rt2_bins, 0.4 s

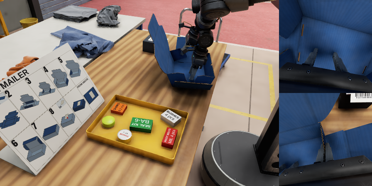R 514 -154 67, 39 2 -92, 5 -100 0, 3. L 454 15 26, 17 1 -98, 5 -100 0, 50. Base. Camera 526 1026 635, 16 -78 -60, -98 -20 0

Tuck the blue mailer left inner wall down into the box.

0 128 128 128 128 128 128 243 100 132 190 128 128 128 138 128 128 128
